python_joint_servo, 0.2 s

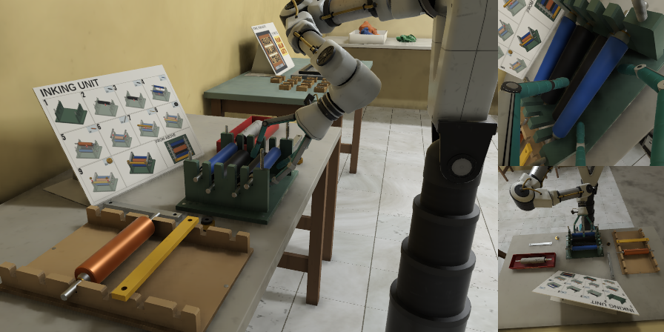R joints 81 33 -114 144 -159 104 117, 401 -107 80, 71 -6 -70, -70 4 -71, 104, tips 0 -29 198, 63 37 199, -64 36 198. Torso joints 368. Camera 179 836 457, 24 -90 -37, -97 -26 0
arm.servo_j([1.409, 0.576, -1.987, 2.509, -2.783, 1.810, 2.039])
arm.gripper.move(0.104)
arm.move_thumb(0.000, -0.029, 0.198)
arm.move_index(0.063, 0.037, 0.199)
arm.move_middle(-0.064, 0.036, 0.198)
torso.move(0.368)

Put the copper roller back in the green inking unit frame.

arm.servo_j([1.409, 0.577, -1.987, 2.509, -2.782, 1.808, 2.039])
arm.gripper.move(0.101)
arm.move_thumb(0.000, -0.037, 0.199)
arm.move_index(0.057, 0.033, 0.199)
arm.move_middle(-0.057, 0.033, 0.199)
